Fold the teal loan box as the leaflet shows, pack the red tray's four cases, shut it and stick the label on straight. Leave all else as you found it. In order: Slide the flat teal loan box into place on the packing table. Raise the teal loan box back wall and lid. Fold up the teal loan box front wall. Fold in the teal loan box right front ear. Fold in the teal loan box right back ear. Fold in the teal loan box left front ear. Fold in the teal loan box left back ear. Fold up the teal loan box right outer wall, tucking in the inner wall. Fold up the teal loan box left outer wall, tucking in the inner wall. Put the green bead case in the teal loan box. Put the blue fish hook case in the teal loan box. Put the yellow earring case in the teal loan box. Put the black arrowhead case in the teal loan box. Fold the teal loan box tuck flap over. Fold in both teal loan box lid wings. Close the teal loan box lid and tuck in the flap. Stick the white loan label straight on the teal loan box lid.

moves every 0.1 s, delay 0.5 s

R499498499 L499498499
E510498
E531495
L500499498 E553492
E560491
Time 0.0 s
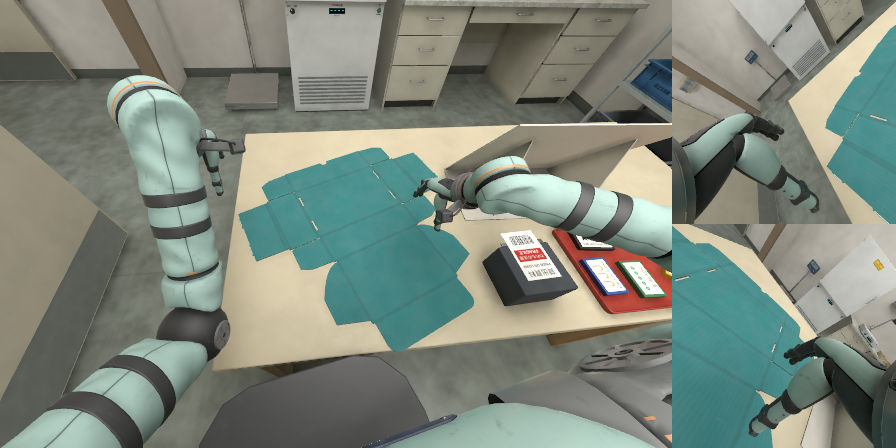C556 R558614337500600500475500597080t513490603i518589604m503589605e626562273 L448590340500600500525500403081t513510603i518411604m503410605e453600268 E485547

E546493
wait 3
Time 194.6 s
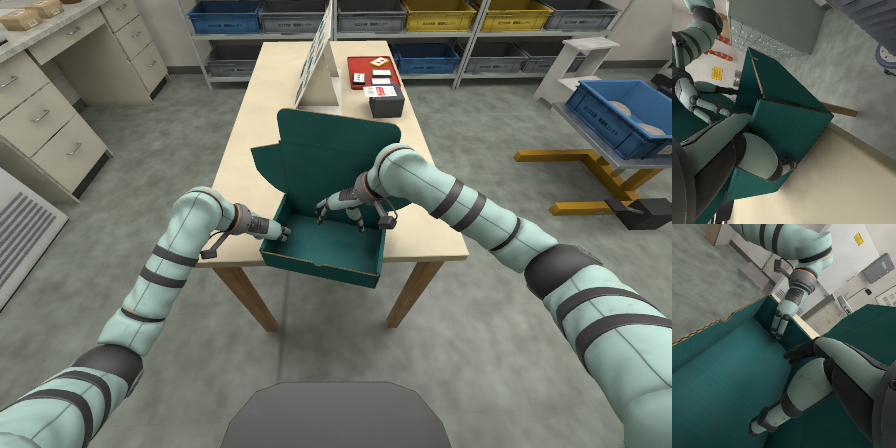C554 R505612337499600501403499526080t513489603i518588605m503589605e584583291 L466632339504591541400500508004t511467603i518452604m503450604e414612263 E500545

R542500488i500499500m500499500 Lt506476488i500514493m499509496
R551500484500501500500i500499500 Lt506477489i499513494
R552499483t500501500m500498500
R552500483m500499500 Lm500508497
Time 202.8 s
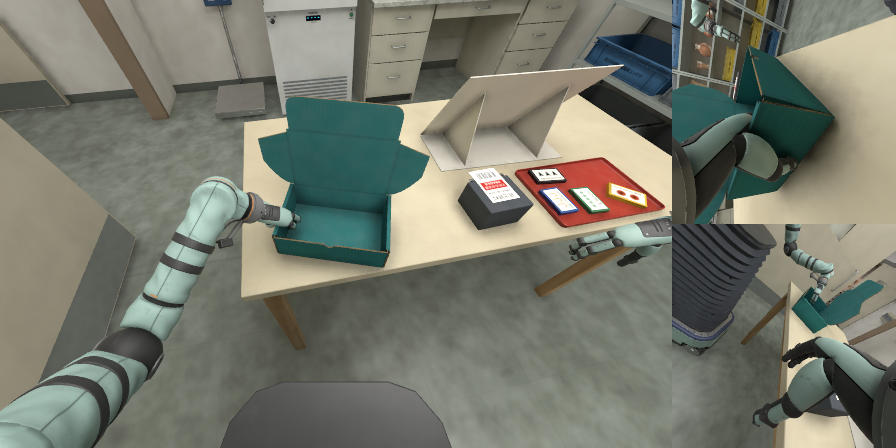C554 R632613309500600500402499521072t513497604i518582605m503582605e635565240 L469631345500591541400500501004t511468603i518453604m503450604e420612265 E500545

B502454536
B502457534
B501460531
B501463529
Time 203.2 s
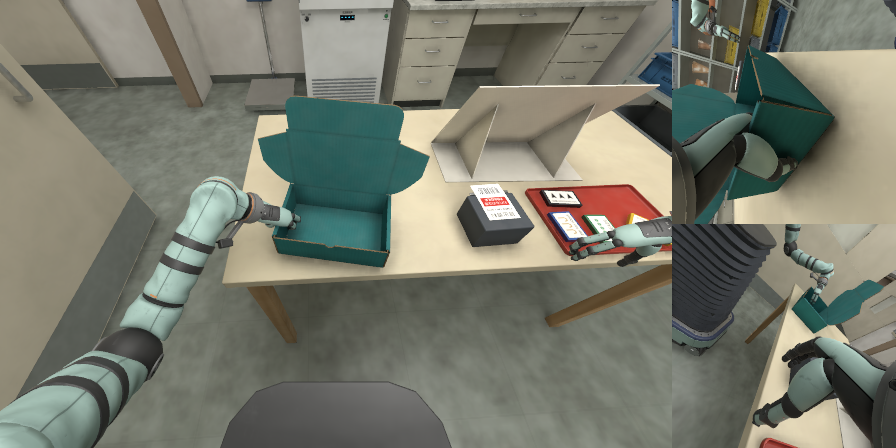C554 R632612309500600501402499521072t513497604i518582605m503582605e635565240 L469631345500591542400500501004t511468603i518453604m503450604e420612265 E500545

B501467526
B501470523
B501473521
B501477519
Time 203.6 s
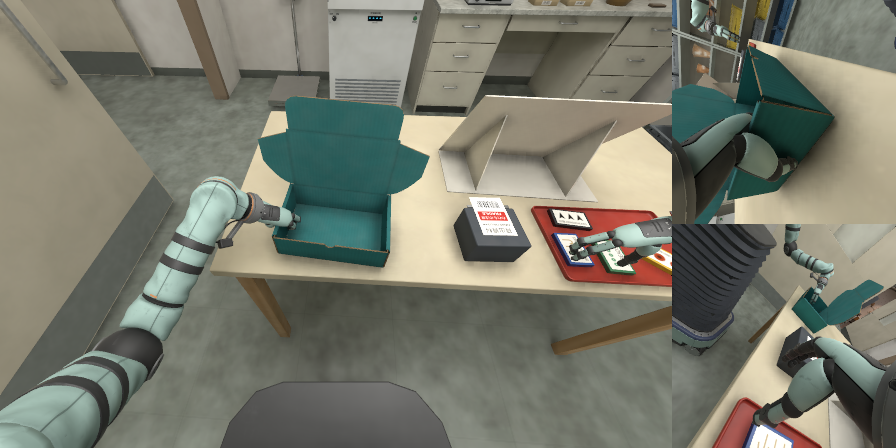C554 R632612309500600501402499521072t513497604i518582605m503582605e634565239 L469631345500591542400500501004t511468603i518453604m503450604e419612265 E500545

B500481516
B500484512
B500487509
B500491507
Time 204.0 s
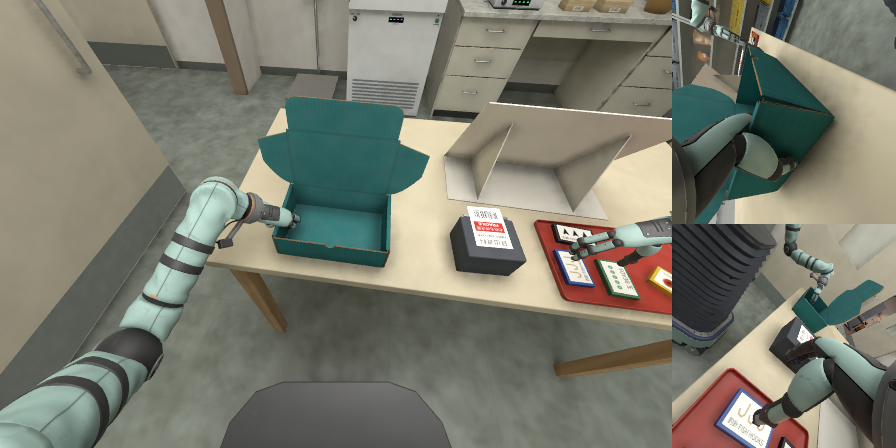C554 R632612309500600501402500521072t513497604i518582605m503582605e634565239 L469631345501591542400500501004t511468603i518453604m503450604e419612266 E500545

B500495504
hold
hold
hold
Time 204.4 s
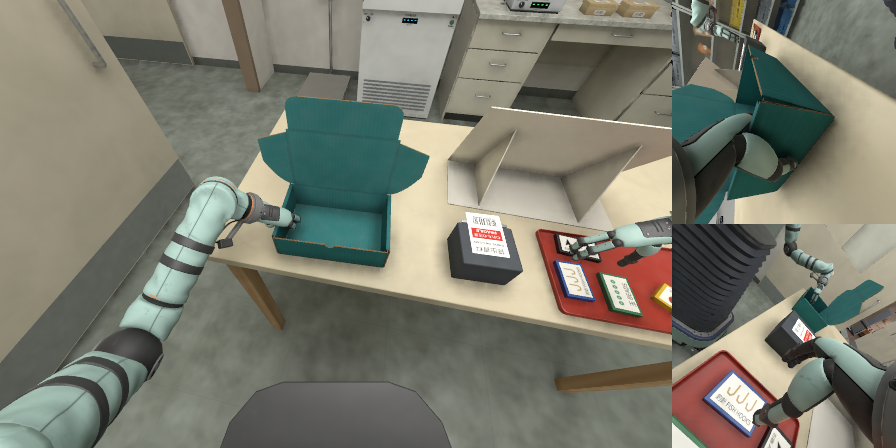C554 R632612309500600501402499521072t513497604i518582605m503582605e633565238 L469631345501591542400500501004t511468603i518453604m503450604e418612266 E500545

hold
hold
Lt503484493i499509496m501506497
Lt501496499i500502499m500502499
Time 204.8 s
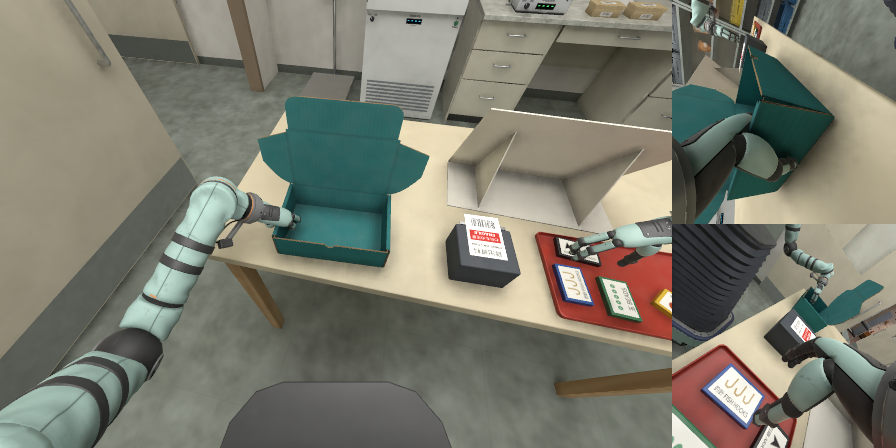C554 R632612308500600501402499521072t513497604i518582605m503582605e632565237 L469631345500591541400500501004t511468603i518453604m503450604e418612266 E500545

Lt500501500i500499500m500499500
Lt500501500i500499500m499499500
Lt500501500i500498500m500498500
Lt500502500i500498500m500497500
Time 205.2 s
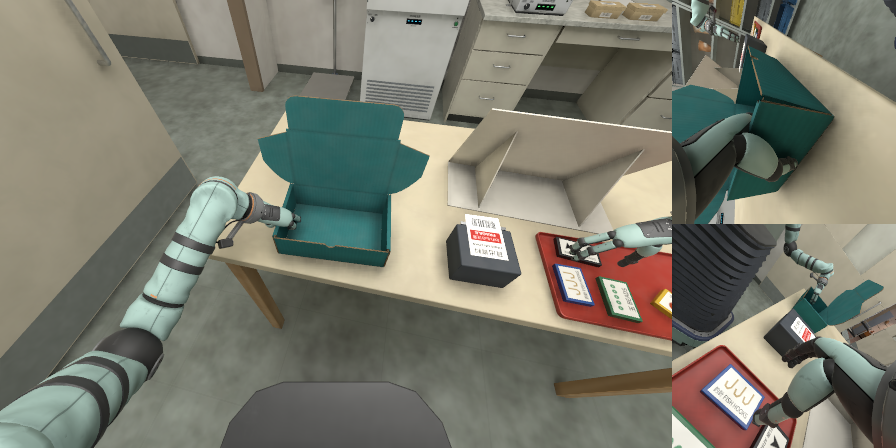C554 R632612308500600501402499521072t513497604i518582605m503582605e633565238 L469631345500591542400500501004t511468603i518453604m503450604e418612266 E500545

Lt501509500i500493500m500493500
Lt501511500i500491501m500492501
Lt501508501i500493501m500495501
hold
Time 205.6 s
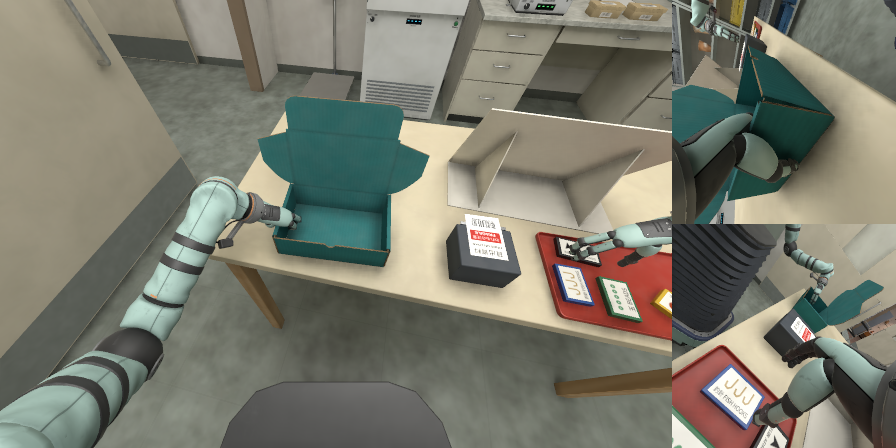C554 R632612308500600501402499521072t513497604i518582605m503582605e633565238 L469631345501591542400500501009t511470604i518451604m503449604e418612266 E500545

L500493500499500500500t501503500i500496500m500498500
L502476504497500500500t501506500i499494500m500494500
L503460506494500500500t500502500i499497500m500498500
L500453503491498499500t500505500i500495500m500495500
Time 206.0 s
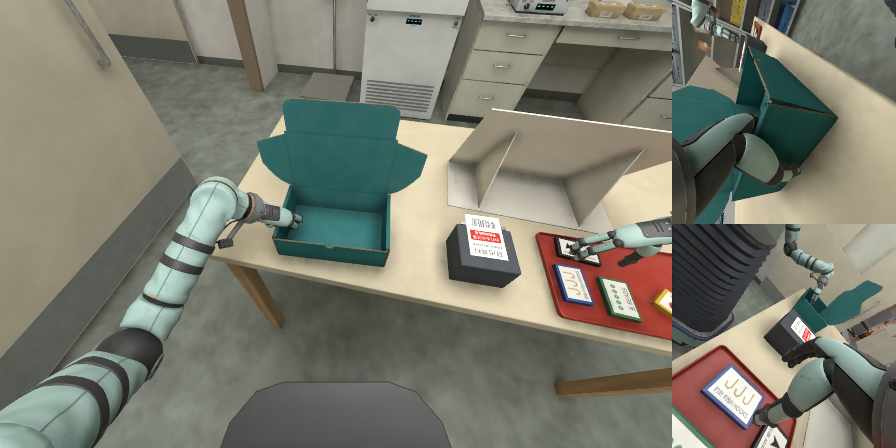C554 R632612308500600501402499521072t513497604i518582605m503582605e633565238 L469631345501591542400500501025t512479604i518443605m503441605e418612266 E500545

L497456499490496497500t500503500i500497500m500497500
L493469496492492493500t500504500i500496500m500496500e493489509
L491482493493488490500
L490490492494486490500
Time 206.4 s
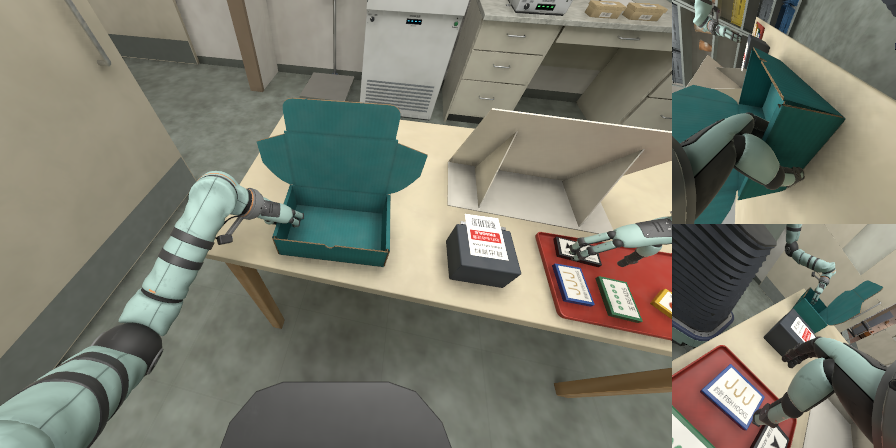C554 R632612309500600501402499521072t513497604i518582605m503582605e633565238 L470625346500592538400500501035t513484604i518437605m503437605e417607273 E500545

L490494492495485490500
L490496492495486490500
L490497492496486490500
L489498492496485490500
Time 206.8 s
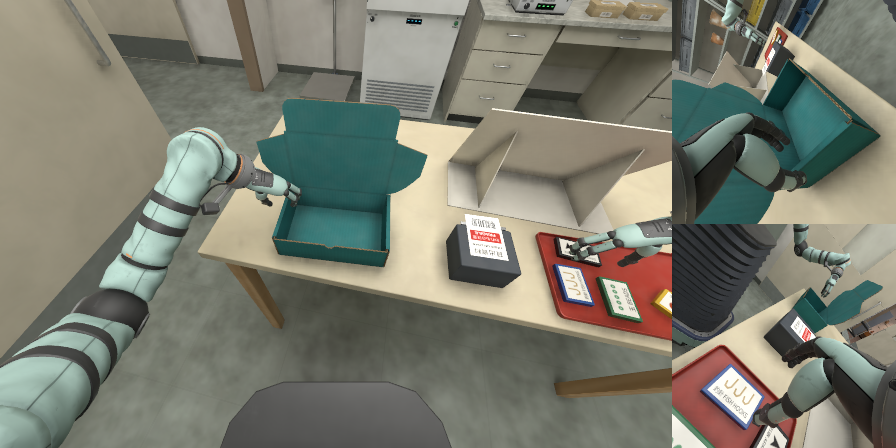C554 R632612308500600501402499521072t513497604i518582605m503582605e633565237 L469609345504596526401507491042t513488604i518433605m503433605e412601277 E500545

L489497491495486490500e500512482
L490497491495486490500
L491498491496485490500
L490498491496485490500
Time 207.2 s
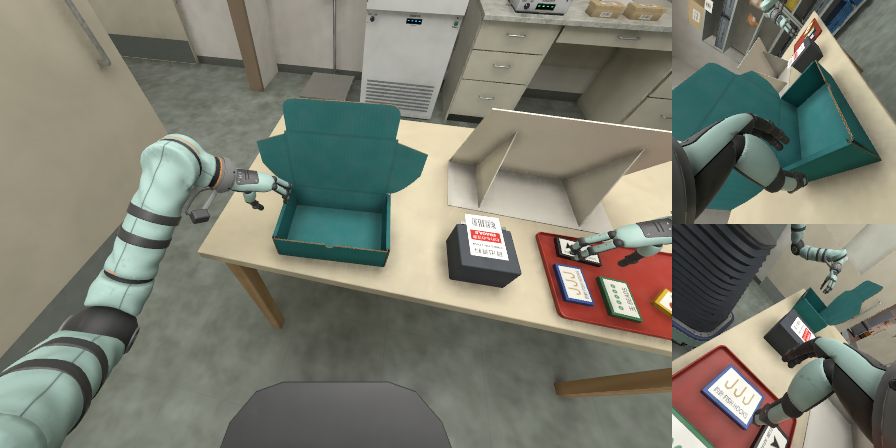C554 R632612308500600501402499521072t513497604i518582605m503582605e633565238 L465607342514597520407520469044t512489604i518432605m503432605e409605270 E500545

L489497492496486490500
L490497492496486490500
L490498491495486490500
L490498491495486490500e506510482
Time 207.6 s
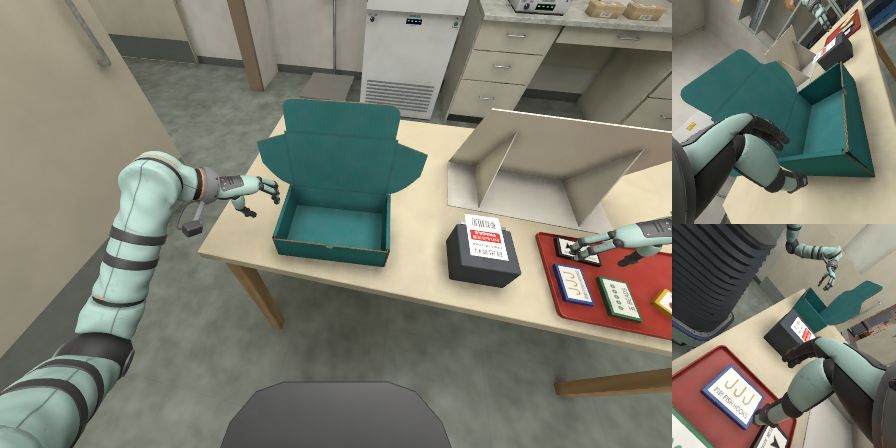C554 R632612309500600501402499521072t513497604i518582605m503582605e633565238 L461606339525595517421530447044t512489604i518432605m503432605e409610262 E500545

L490497491496486490500e509510482
L490497491496485491500
L490498491496485491500
L491498491496486490500
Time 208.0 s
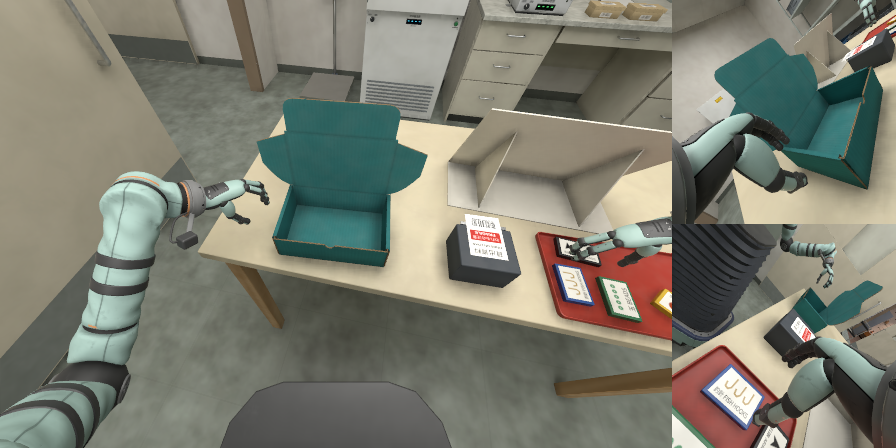C554 R632612309500600501402499521072t513497604i518582605m503582605e633565238 L457605335535592518440537429044t512489604i518432605m503432605e408614253 E500545

L490498491496486490500
L490498492495486490500
L489497494495486490500e513507489
L488497499496485490500
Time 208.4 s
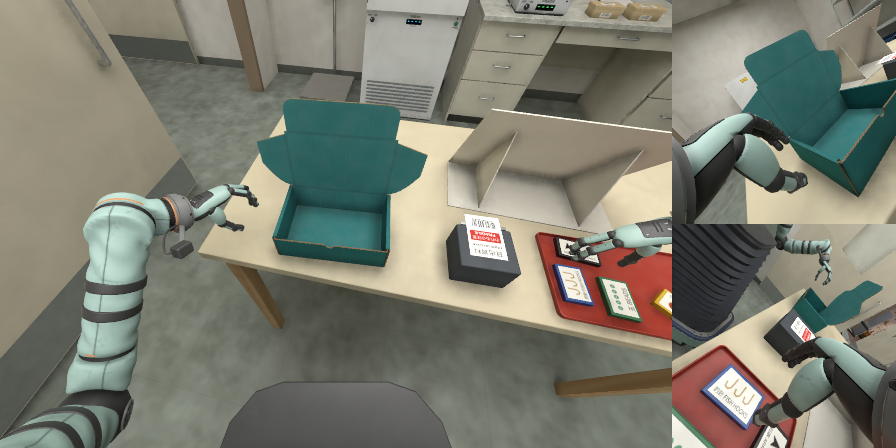C554 R632613309500600501402499521072t513497604i518582605m503582605e633565238 L453604332544587520464538415044t512489604i518432605m503432605e412618245 E500545

L486498504496485491500
L486498506496486491500
L487498505496488491500
L492499502498493495500
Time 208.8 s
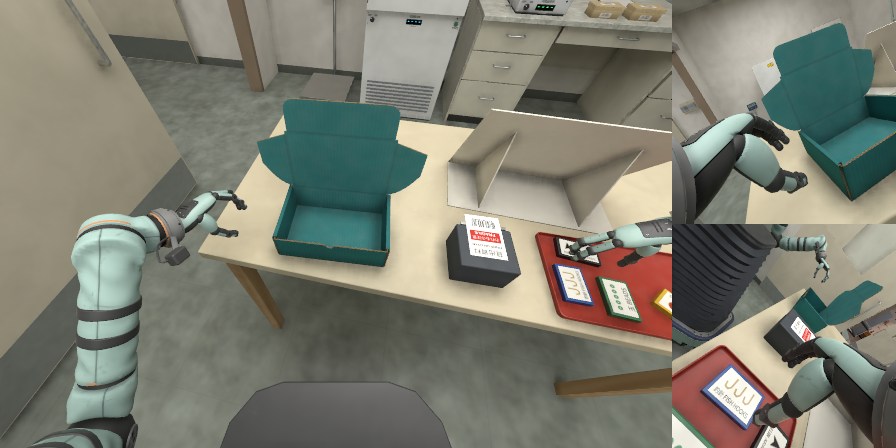C554 R632613309500600501402499521072t513497604i518582605m503582605e633565238 L449604329552581525489535407044t512489604i518432605m503432605e416621238 E500545

L497499500
hold
hold
R502509492500501500500
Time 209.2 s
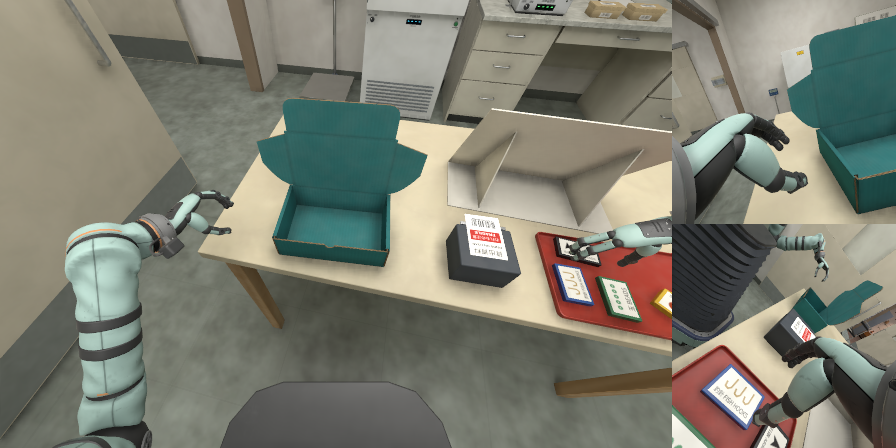C554 R632612309500600501402499521072t513497604i518582605m503582605e633565238 L444603331558575532515529405044t512489604i518432605m503432605e420623237 E500545

R505519486
R503523490500501500500
R500525496
R499525499
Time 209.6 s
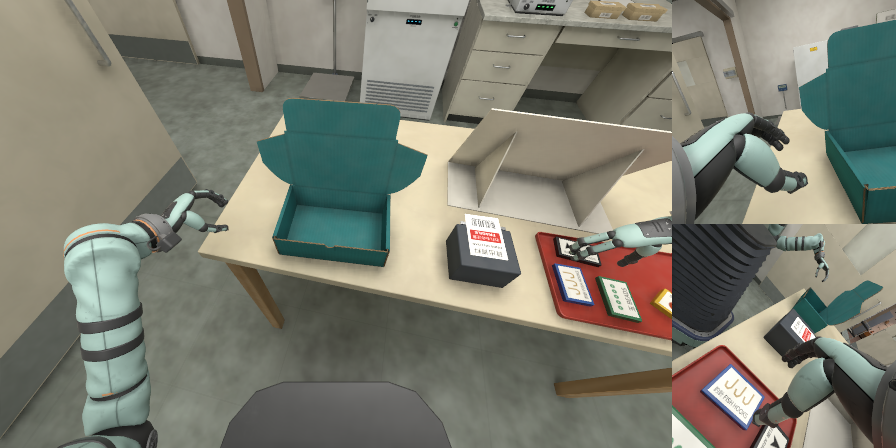C554 R632612309500600501402499521072t513497604i518582605m503582605e633565238 L443603331558574533519527406044t512489604i518432605m503432605e421623237 E500545

R499524500
R499519499500500499500
R499514498
R499508499
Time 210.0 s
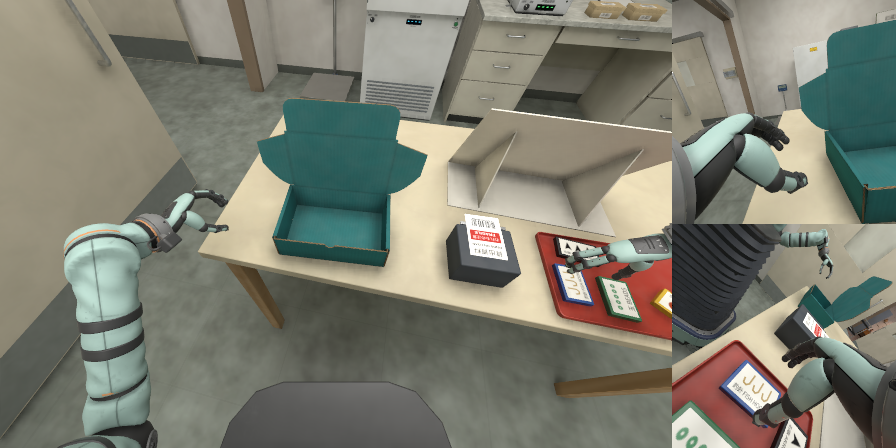C554 R633623305499600500403499522072t513497604i518582605m503582605e632571236 L443603332558574533519527406044t512489604i518432605m503432605e421623237 E500545

R499507499t500504500i500497500m500497500
Rt500509500i500492500m500492500
R500507499t500513500i500487500m500488500
R500507499t500512500i500486500m500488500
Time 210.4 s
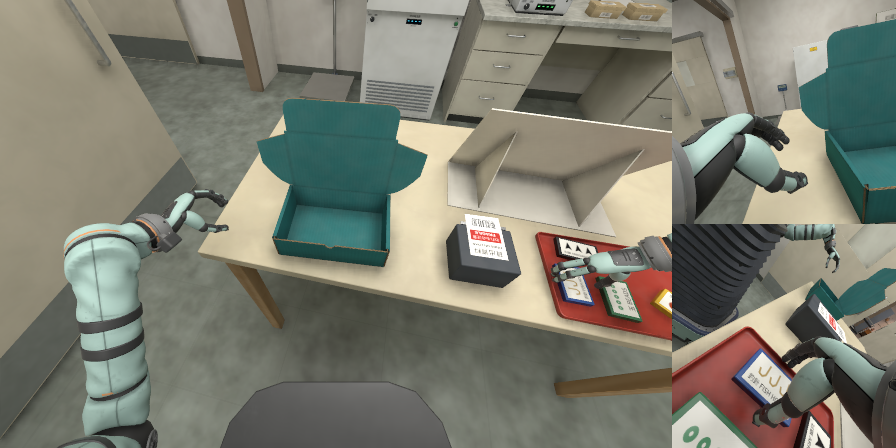C554 R634632305499600500403499523072t513497604i518582605m503581605e630576237 L443603331558574533519527406044t512489604i518432605m503432605e421623237 E500545

Rt500505500i500485501m500495500
Rt500504500i500494501m500499500
Rt500507500i500493501
Ri500492501m500497500
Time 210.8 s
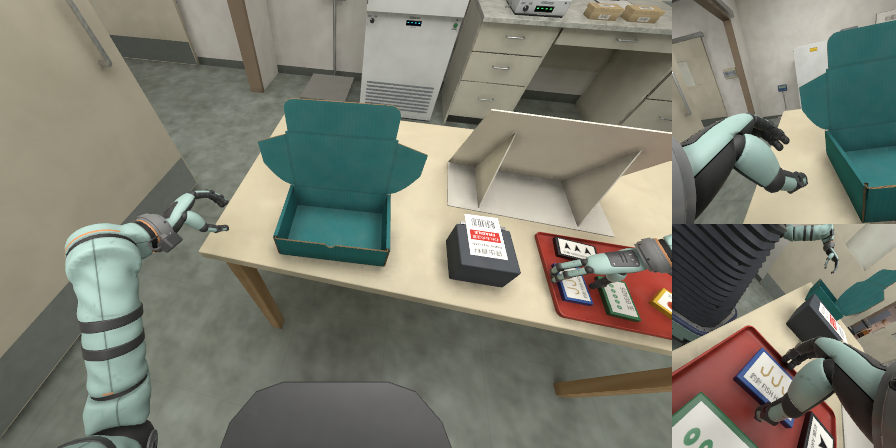C554 R634633306498600501403498523059t513505604i518580604m503574605e630577239 L443603332558574533519527406044t512489604i518432605m503432605e422623238 E500545

R502506498t500507500
R502502498
R502495498
R502482499m500496499
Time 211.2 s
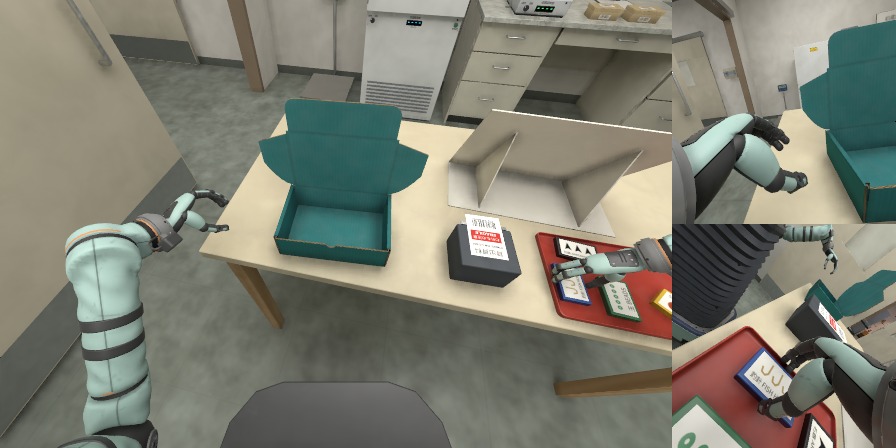C554 R634633306497600501403497523055t513508604i518579604m503572605e630577238 L443603332559574533519527406044t512489604i518432605m503432605e422623238 E500545

R500471499t500505499i500495500m500495499
R499477498t500506499i500495500m500495499
Rt500507499i500494500m500495500
R499500499t499497501i500497500m500498501
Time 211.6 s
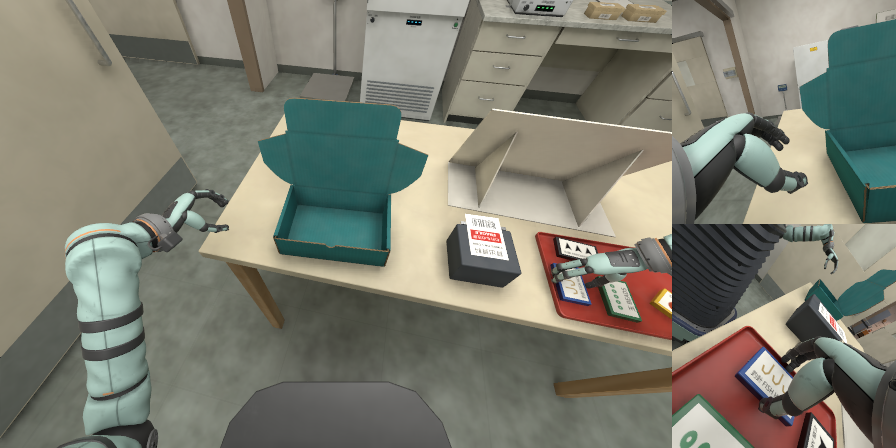C554 R634632305499600500403499523050t513510605i518574605m503572606e630576237 L443603332558574533519527406044t512489604i518432605m503432605e421623237 E500545

Rt500503500i500495499m500498500
Rt500510498i500490499m500496499
Rt501518496i499487498m500494499
Rm500495499
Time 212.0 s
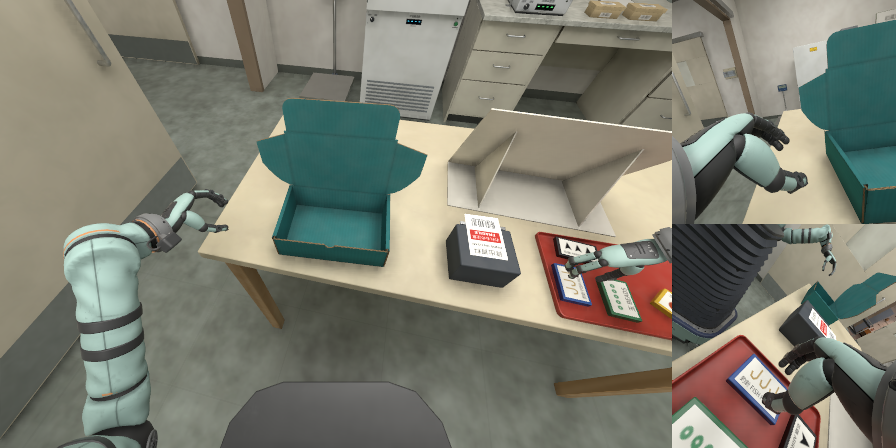C554 R634624305500600500403500523035t513518604i518567605m503565605e632571236 L443603331558574533519527406044t512489604i518432605m503432605e421623237 E500545

Rt499486502i500509501m500504501
Rm500506501
hold
hold
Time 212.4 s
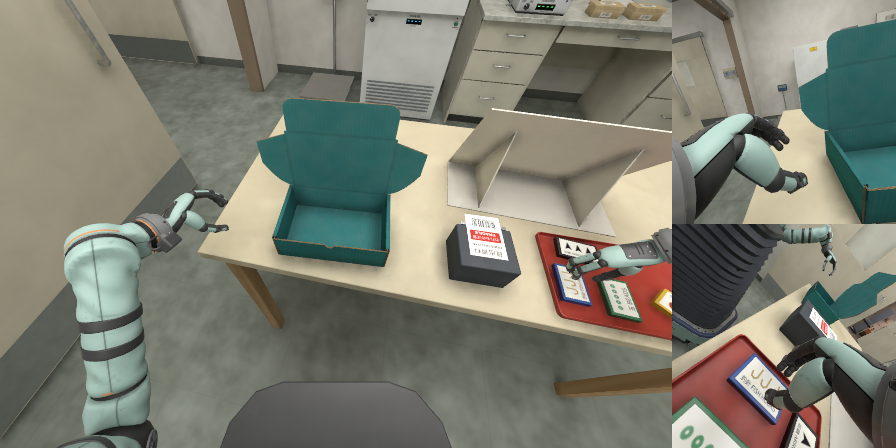C554 R634625305500600500403500523019t513527603i518557604m503561604e631572236 L443603331558574533519527406044t512489604i518432605m503432605e421623237 E500545

hold
R497499500500502500500t500498500i500502500m500502500
R495500500500504500500t500493500i500507500m500508500
R496501499t500487500i500512500m500513500
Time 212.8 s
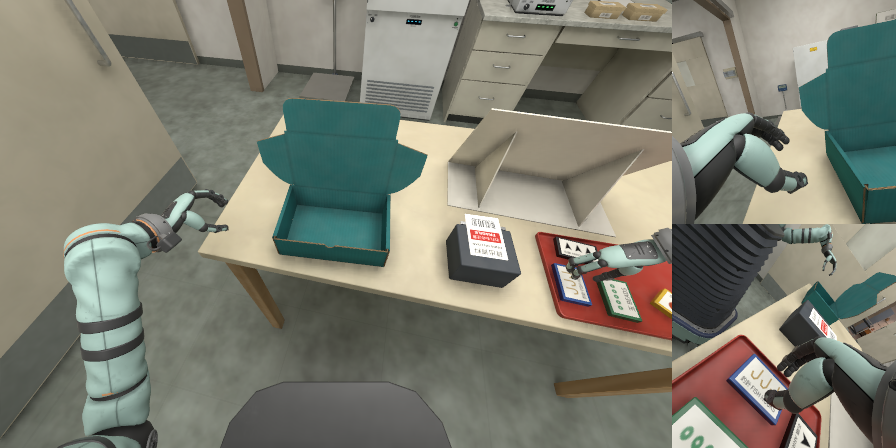C554 R634625305500600500403500523036t512515604i517565605m503565605e631572236 L443603331558574533519527406044t512489604i518432605m503432605e421623237 E500545

R498503499t500486500i500514500m500514500
R499507499i500509500
R500510499
R500513499
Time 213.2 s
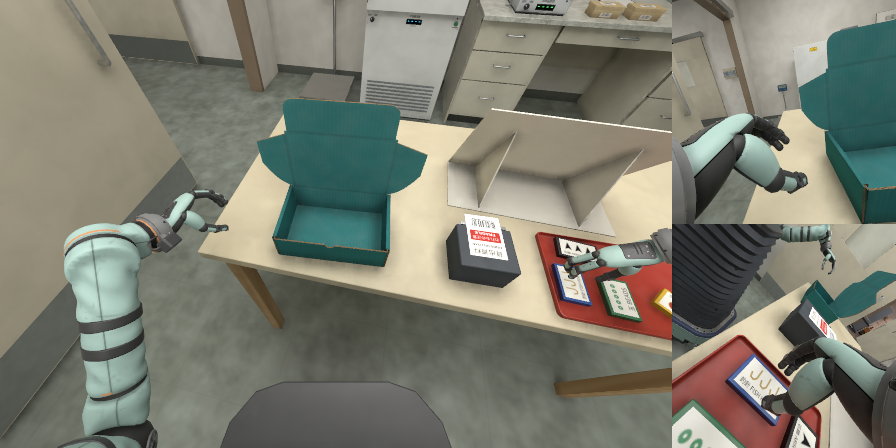C554 R633625305500600500403500526044t512511605i518568605m503568605e631572235 L443603331558574533519527406044t512489604i518432605m503432605e421623237 E500545

R499514499
R499510499
R499508499
R499508499t501505500i500495500m500493501
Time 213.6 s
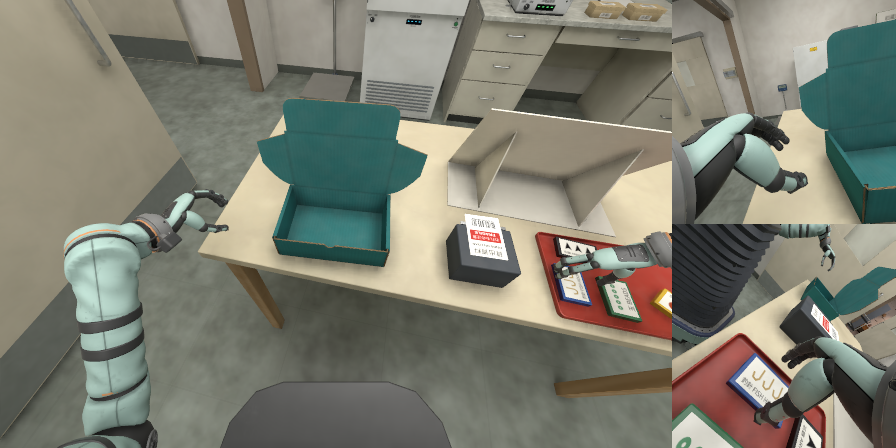C554 R633629305500600500403500526071t512498605i518581605m503581605e631574235 L443603331558574533519527406044t512489604i518432605m503432605e421623237 E500545

R500508499t501511500i500489500m500488502
Rt500511500i500489500m500486502
Rt500511500i500488500
Rt500502500i500498500m500497501
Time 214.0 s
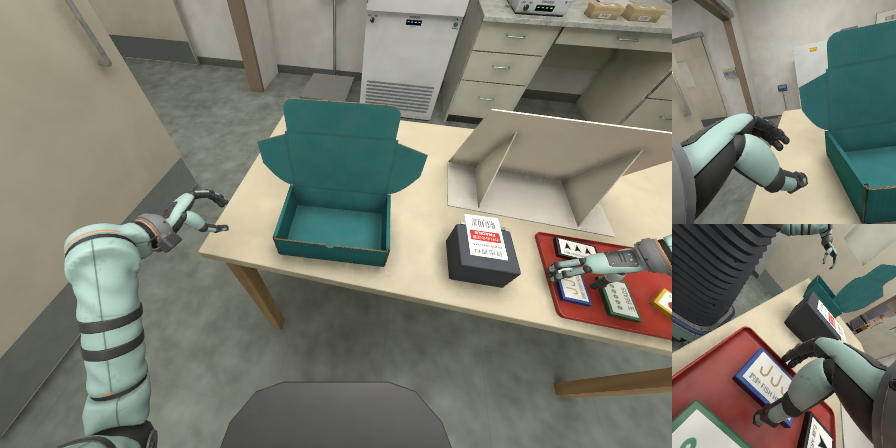C553 R633633306499600501403498526071t512497605i518581605m503581604e630577237 L443603332558574533519527406044t512489604i518432605m503432605e422623238 E500545

Rt500507500i500495500m500496501
Rt500502500i500498500m500499501
Rt500505500i500494500m500495502
hold
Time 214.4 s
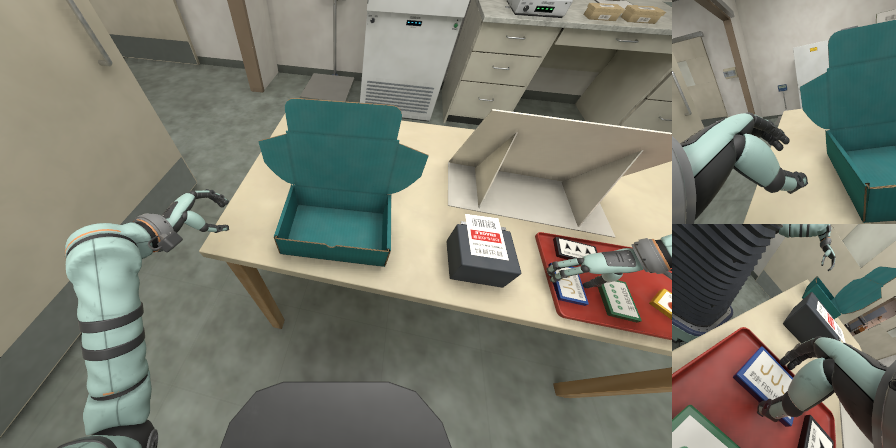C554 R632632306498600502403497526053t513508605i518573605m504575604e631578237 L443603332559574533519527406044t512489604i518432605m503432605e422623238 E500545

hold
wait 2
R503503497
R503496497
R503482498
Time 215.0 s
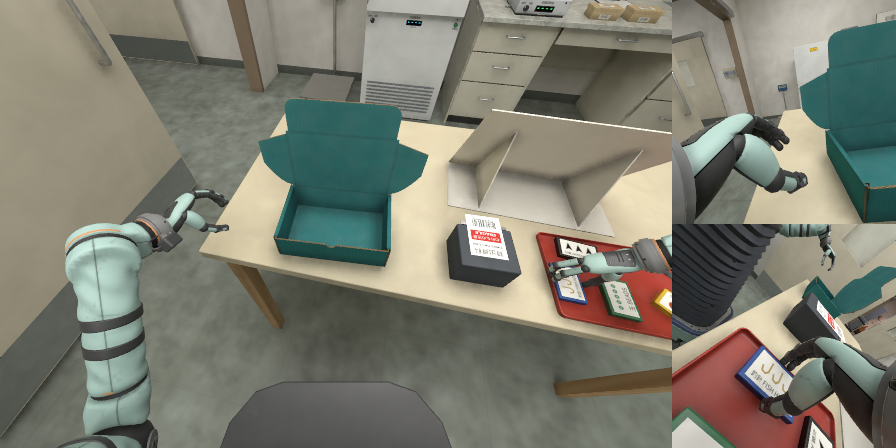C554 R633633306498600502403497526051t513510605i518573605m504575603e630578237 L443603332559574533519527406044t512489604i518432605m503432605e422623238 E500545

R501470499t501505499i500494500m500496500
R499477498t500506499i500495500m500495500
R498491498t500499500i500498500m500498500
R499499500t500502500i500498500
R500501500t500509499i500493499m500497500
Rt501517496i500488498m500494499
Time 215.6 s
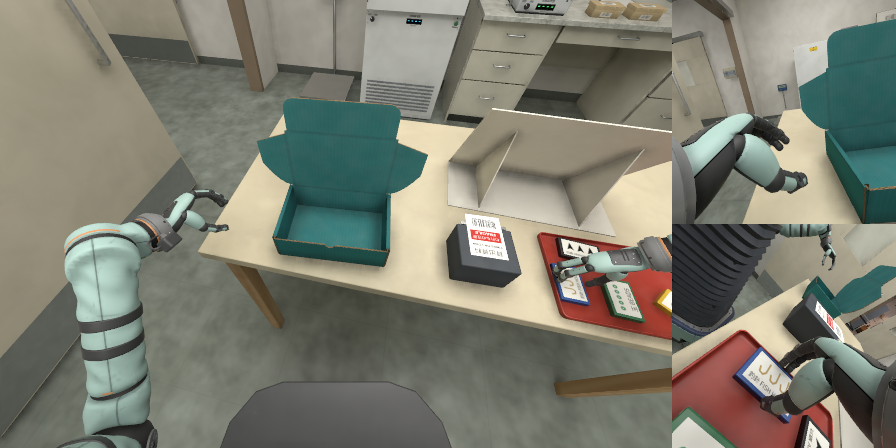C554 R632627305499600500403499526043t513513605i518568605m504570605e631572234 L443603331558574533519527406044t512489604i518432605m503432605e421623237 E500545

Rt501517496i500489498m500492499
Rt501510497m500494499
Rt499484503i500510502m500503501
Rt499480504i500513502m500506501
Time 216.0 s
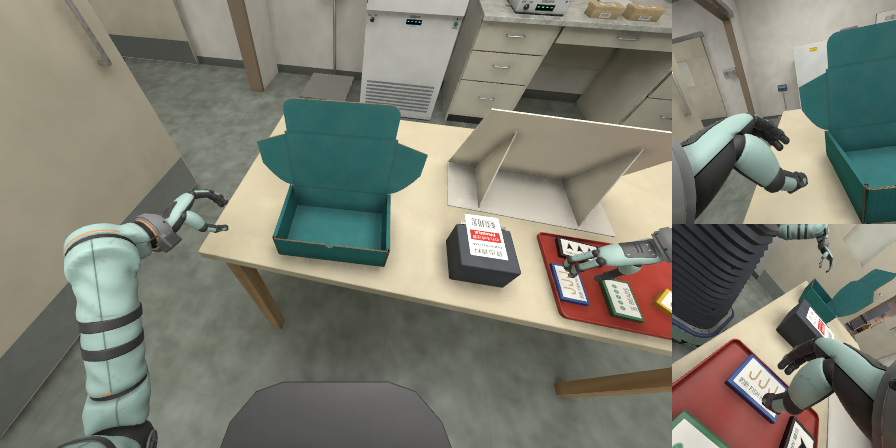C554 R633624306500600500403500526037t513516604i518564605m504567605e632572235 L443603331558574533519527406044t512489604i518432605m503432605e421623237 E500545

hold
hold
hold
R513492493t500497500i500503500m500503500
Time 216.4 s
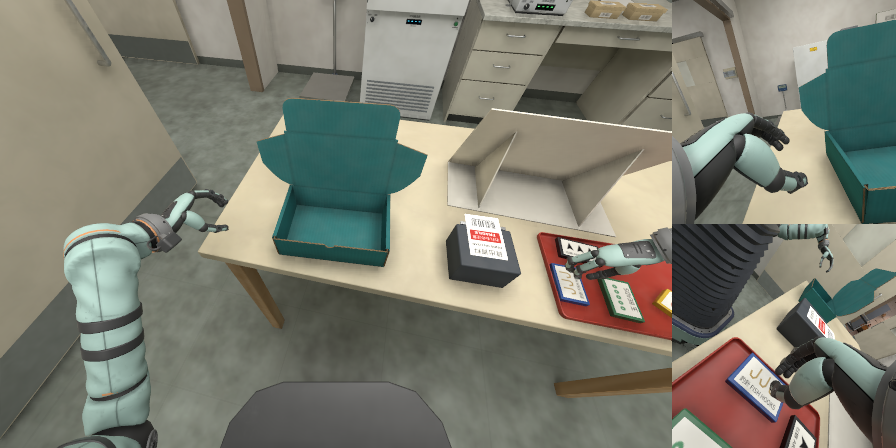C554 R633624305500600500403500526011t514532601i518553603m504560604e632572235 L443603331558574533519527406044t512489604i518432605m503432605e421623237 E500545

R527486487500501500500t500498500i500501500m500502500
R532484486t500493500i500506500m500506500
R531484486500501499500t500498500i500502500m500502500
R531484486t500494500i500507500m500506500
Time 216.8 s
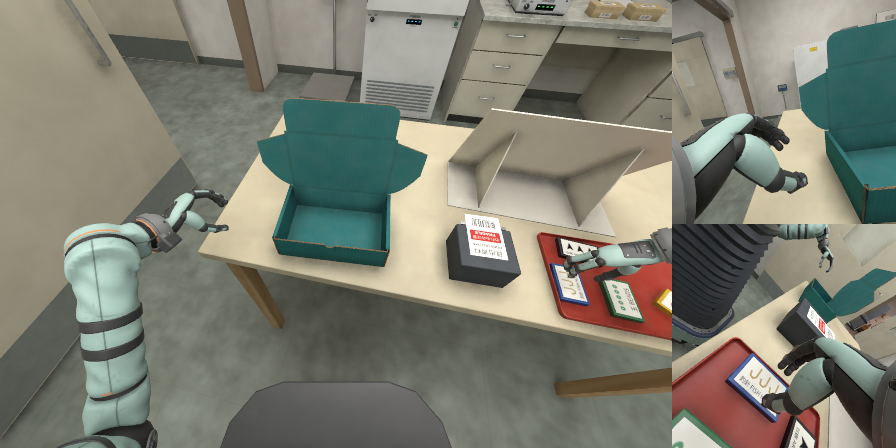C554 R633625305500600500403500526039t513513605i518566605m504566605e632572235 L443603331558574533519527406044t512489604i518432605m503432605e421623237 E500545

R529485487t500490500i500510500m500510500
R517490492t500489500i500511500m500511500
R505496497
hold
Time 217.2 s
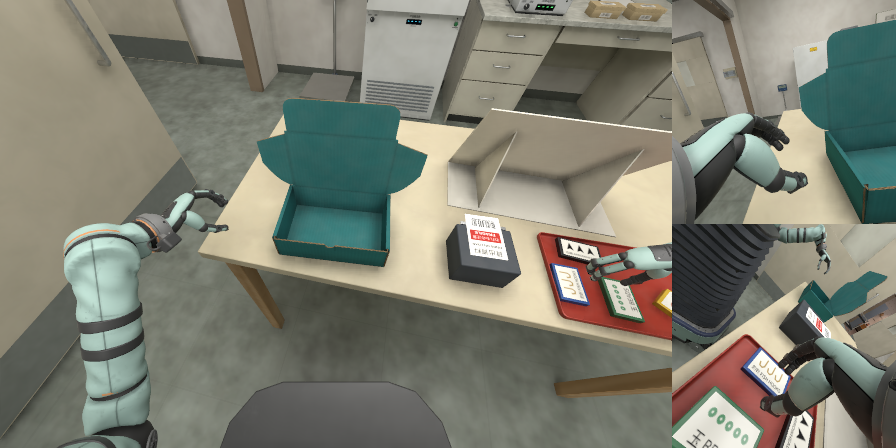C554 R644619301499600500404499527048t513509605i518569605m504570605e633567234 L443603331558574533519527406044t512489604i518432605m503432605e421623237 E500545

hold
R499512499
R499526499
R499531500
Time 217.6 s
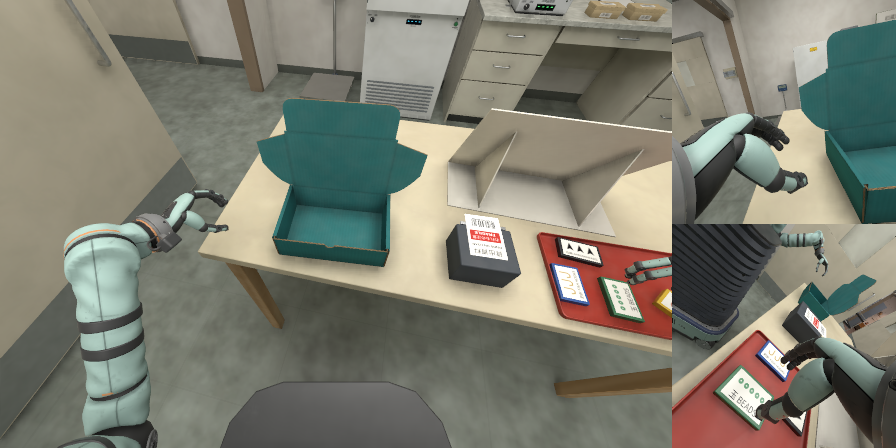C554 R654615296500600500404500527068t513499605i518580606m504580605e633564236 L443603331558574533519527406044t512489604i518432605m503432605e421623237 E500545

R500530499
R500523499
R499515499
R498509499
